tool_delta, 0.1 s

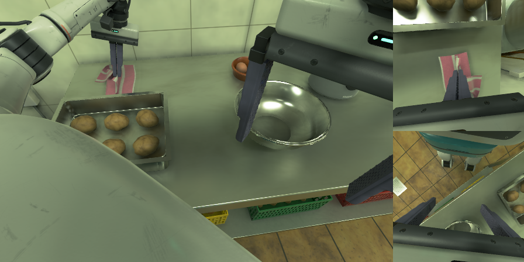R 121 200 125, 0 100 0, -80 0 60, 128. L -279 385 591, -27 96 -4, -95 -27 -15, 3. Camera 455, 0 77 64, 100 0 0

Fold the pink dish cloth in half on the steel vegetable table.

R499500500500500500500 L502477515487500501502
